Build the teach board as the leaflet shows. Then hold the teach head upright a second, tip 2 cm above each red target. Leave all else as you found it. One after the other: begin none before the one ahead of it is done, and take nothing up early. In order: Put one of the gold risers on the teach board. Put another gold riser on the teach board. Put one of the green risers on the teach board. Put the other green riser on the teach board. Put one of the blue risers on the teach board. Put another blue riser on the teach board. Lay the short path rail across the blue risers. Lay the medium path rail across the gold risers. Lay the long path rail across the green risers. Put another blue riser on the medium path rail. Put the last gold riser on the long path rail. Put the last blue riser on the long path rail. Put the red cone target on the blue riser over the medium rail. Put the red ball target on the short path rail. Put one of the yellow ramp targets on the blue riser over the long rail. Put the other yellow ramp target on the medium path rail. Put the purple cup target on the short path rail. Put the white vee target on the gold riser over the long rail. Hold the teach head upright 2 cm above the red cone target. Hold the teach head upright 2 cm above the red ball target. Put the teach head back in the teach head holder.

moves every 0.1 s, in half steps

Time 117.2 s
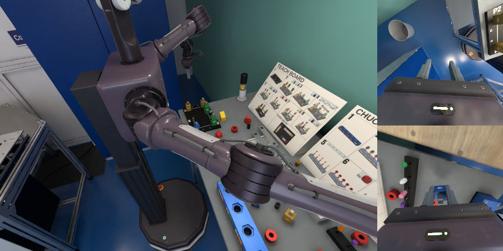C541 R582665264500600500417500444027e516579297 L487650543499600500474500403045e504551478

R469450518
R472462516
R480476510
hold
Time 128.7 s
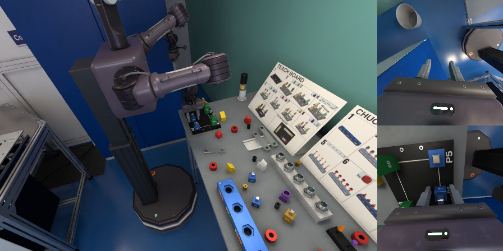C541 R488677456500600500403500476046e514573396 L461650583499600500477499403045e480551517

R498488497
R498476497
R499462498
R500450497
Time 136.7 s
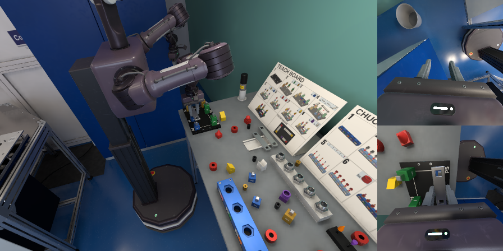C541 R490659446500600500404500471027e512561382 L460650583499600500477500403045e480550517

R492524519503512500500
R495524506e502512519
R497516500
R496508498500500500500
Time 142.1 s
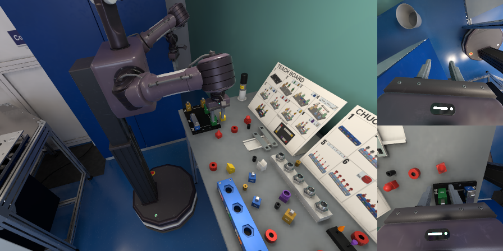C541 R521660432499600500403500475042e510561364 L461650583499600500477499403045e480550517

R585510451500498497500
R581512451500498497495
R580512453
R579512455500500500500
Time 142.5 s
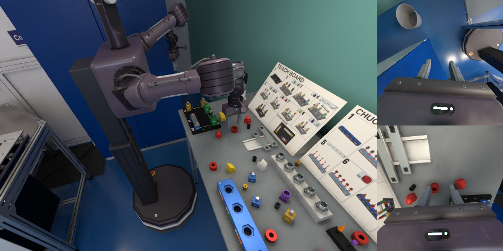C541 R542663420500600500403500474045e509563360 L461650583499600500477500403045e480550517

R580512457500500500505e506506515
R580510457
R573508460
R564510465500498497500e512528519
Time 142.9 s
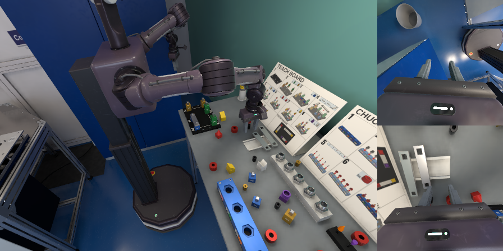C541 R560666411500600500403500474040e510565363 L461650583499600500477500403045e480550517

R550508470
R536508475
R530514480
R524524485
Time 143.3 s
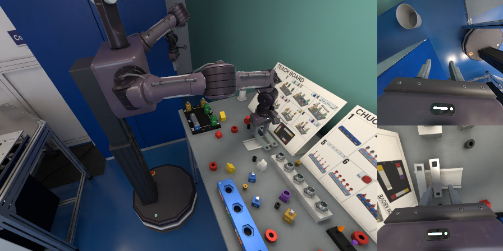C541 R569668406500600500404500473040e512569366 L461650583499600500477500403045e480550517

R514532492
R505536496
R500528497e505532514
R498516497500500500500
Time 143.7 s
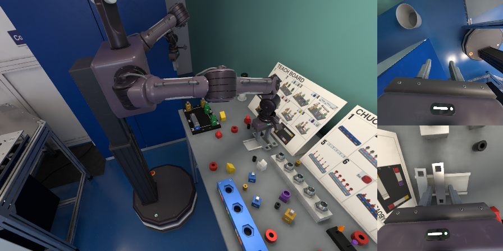C541 R572675405500600500404500473040e513574368 L461650583499600500477500403045e480550517

R496506498
hold
hold
hold
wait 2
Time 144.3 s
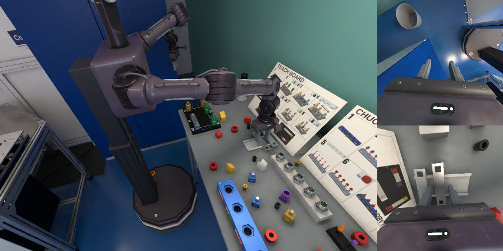C541 R572676405500600500404500473040e513575368 L461650583499600500477500403045e480550518

R498506501
R500514503500498500500
R498518501
R497516500
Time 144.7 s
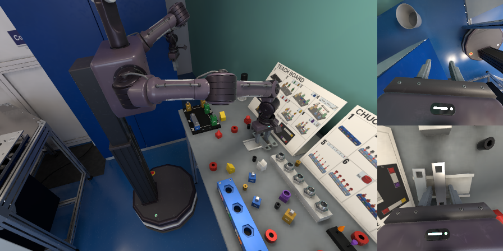C541 R572680406500600500404500472040e514577370 L461650583499600500477500403045e480550518

R499508498
hold
hold
R496500498500500500460
hold
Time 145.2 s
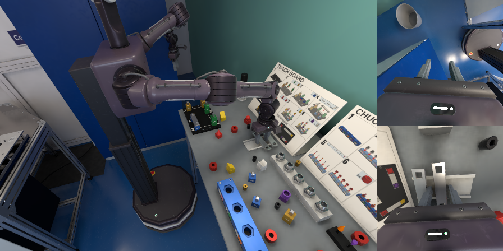C541 R572680406500600500404500472040e514578370 L461650583499600500477500403045e480550518

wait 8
R496498498
hold
hold
hold
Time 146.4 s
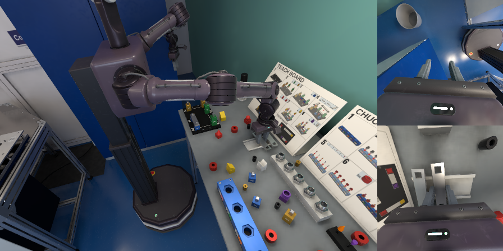C541 R572681406500600500404500472027e514578370 L461650583499600500477500403045e480550518

R497488500
R496476501
R497460500
R496446498
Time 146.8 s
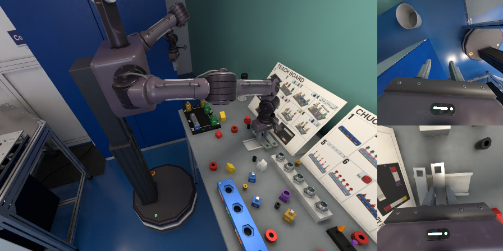C541 R572677406500600500404500472027e513575369 L461650583499600500477500403045e480550518

R496434498
R494428499
R486426511500494500500
R472434526500486500500
